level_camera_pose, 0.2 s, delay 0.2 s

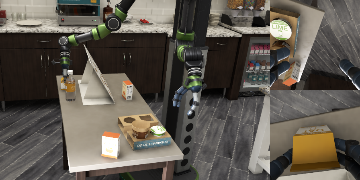R -408 746 1912, 0 100 0, -18 0 98, 51, tips 0 -35 145, 12 34 146, -12 34 146. L 250 581 1233, -27 95 -15, 47 0 -88, 76, tips 0 47 145, 12 -46 147, -12 -46 147. Base. Camera 811, 2 38 92, 100 -6 0
R398687728500600500482500598051t500500500i500500500m500500500 L563645558473595485547500412076t500500500i500500500m500500500 B500500500

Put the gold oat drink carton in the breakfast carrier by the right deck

R398668728500600500482500598037t500520495i500484497m500484497 Lt500501500
